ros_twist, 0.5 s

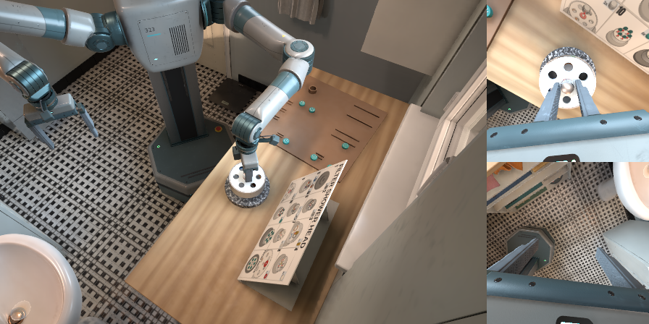R 446 -405 250, 0 0 -100, 0 -100 0, 128. L 694 112 109, 0 1 -100, 99 -17 0, 34. Base. Camera 1245 -96 1088, -52 18 -84, 35 94 -1

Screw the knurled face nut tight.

right_twist: {linear: {x: 0.000, y: 0.000, z: 0.000}, angular: {x: 0.00, y: 0.00, z: 0.00}}
right_gripper: {position: 0.128}
left_twist: {linear: {x: 0.000, y: -0.001, z: 0.001}, angular: {x: 0.01, y: -0.01, z: 1.97}}
left_gripper: {position: 0.034}
cmd_vel: {linear: {x: 0.000, y: 0.000}, angular: {z: 0.000}}
